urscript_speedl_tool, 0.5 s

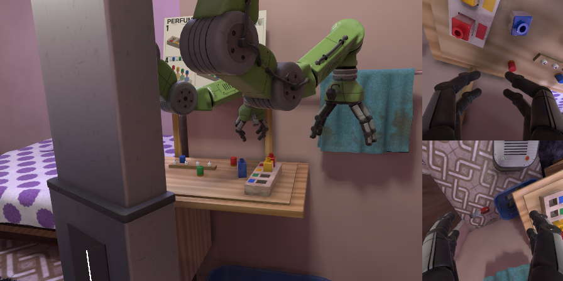R 342 235 927, 1 100 2, -76 0 65, 126, tips 18 -74 147, 18 74 147, -18 74 147, -18 -74 147. L 141 319 1334, 2 88 47, -100 4 -3, 42, tips 18 29 146, 18 -29 147, -18 -28 146, -18 29 146. Base. Camera 472, -1 24 97, 100 4 0

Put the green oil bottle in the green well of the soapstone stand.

speedl(in_tool([0.001, 0.002, -0.001, 0.00, 0.00, 0.00]), a=5) # right
rq_move(0) # right
set_thumb([0.000, 0.000, 0.000]) # right
set_index([0.000, 0.000, 0.000]) # right
set_middle([0.000, 0.000, 0.000]) # right
set_ring([0.000, 0.000, 0.000]) # right
speedl(in_tool([-0.048, 0.111, 0.015, 0.00, 0.01, 0.02]), a=5) # left
rq_move(170) # left
set_thumb([0.000, 0.000, 0.000]) # left
set_index([0.000, 0.000, 0.000]) # left
set_middle([0.000, 0.000, 0.000]) # left
set_ring([0.000, 0.000, 0.000]) # left
set_base([0.000, 0.000, 0.000])
